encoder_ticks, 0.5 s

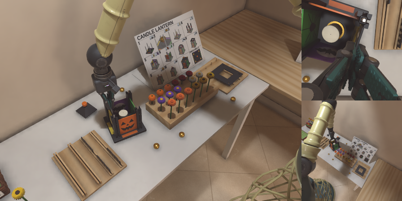R joints 122 28 3 99 138 26 81, 713 -429 174, 0 0 -100, 91 41 0, 2. Torso joints 842. Base. Camera 552 228 878, -1 -69 -73, -100 2 0
3440,2370,2078,3177,3619,2347,2972,2,842,0,0,2048

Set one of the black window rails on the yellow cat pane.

3434,2371,2079,3174,3618,2343,2973,0,842,0,0,2048
